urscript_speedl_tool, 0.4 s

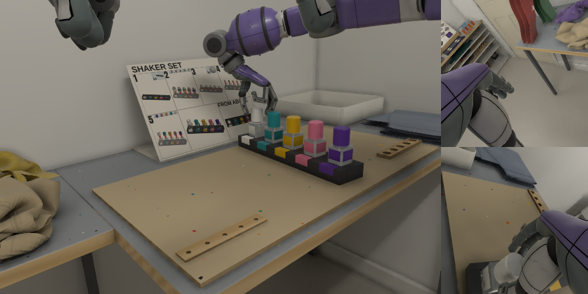R 97 200 983, 0 100 0, 100 0 -8, 45, tips 15 17 124, 24 77 126, 6 77 126, -10 40 65. L -5 -13 188, 0 100 0, 99 0 14, 96, tips 15 12 123, 21 -106 124, 4 -106 125, -13 -107 122. Base. Camera 318, -2 30 95, 100 5 0

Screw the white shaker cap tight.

speedl(in_tool([0.001, 0.002, -0.002, 0.00, 0.00, -1.84]), a=5) # right
rq_move(134) # right
set_thumb([0.000, 0.000, 0.000]) # right
set_index([0.000, 0.000, 0.000]) # right
set_middle([0.000, 0.000, 0.000]) # right
set_ring([0.000, 0.000, 0.000]) # right
speedl(in_tool([0.000, 0.000, 0.000, 0.00, 0.00, 0.00]), a=5) # left
rq_move(0) # left
set_thumb([0.000, 0.000, 0.000]) # left
set_index([0.000, 0.000, 0.000]) # left
set_middle([0.000, 0.000, 0.000]) # left
set_ring([0.000, 0.000, 0.000]) # left
set_base([0.000, 0.000, 0.000])
